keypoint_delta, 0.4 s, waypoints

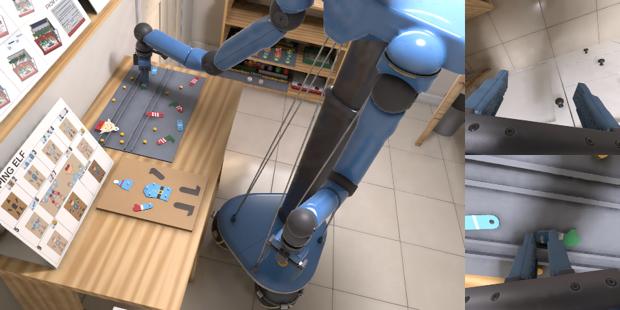R -236 1091 1400, 0 100 0, 14 0 -99, 20. L 291 1068 549, -2 100 -2, 77 0 -63, 94. Base. Camera 1120, 10 74 67, 99 -13 0

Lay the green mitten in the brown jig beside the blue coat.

R500503500502501481496501519 L500500500 B500500500
